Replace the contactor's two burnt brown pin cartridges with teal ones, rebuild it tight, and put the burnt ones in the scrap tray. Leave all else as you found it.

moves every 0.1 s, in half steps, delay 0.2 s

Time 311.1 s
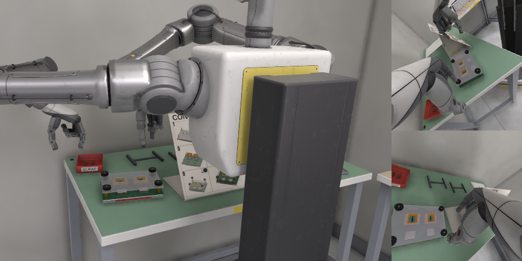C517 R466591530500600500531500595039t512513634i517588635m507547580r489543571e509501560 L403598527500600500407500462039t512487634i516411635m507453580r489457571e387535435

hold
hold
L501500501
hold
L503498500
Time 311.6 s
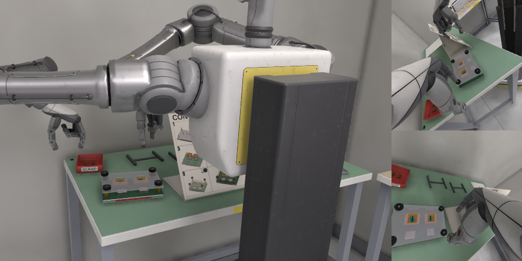C517 R466591530500600500531500595039t512513634i517588635m507547580r489543571e509501560 L403598527500600500407500462039t512487634i516411635m507453580r489457571e387535435

hold
hold
hold
hold
hold
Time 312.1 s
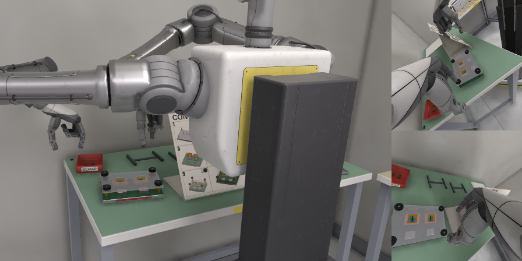C517 R466591530500600500531500595039t512513634i517588635m507547580r489543571e509501560 L403598527500600500407500462039t512487634i516411635m507453580r489457571e387535435

hold
hold
hold
hold
hold
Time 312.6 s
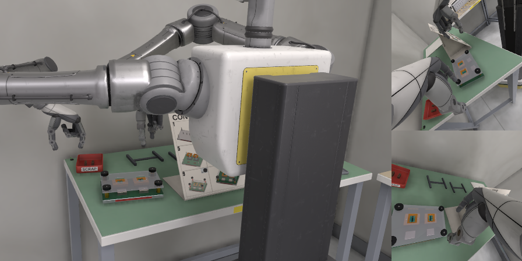C517 R466591530500600500531500595039t512513634i517588635m507547580r489543571e509501560 L403598527500600500407500462039t512487634i516411635m507453580r489457571e387536435

done
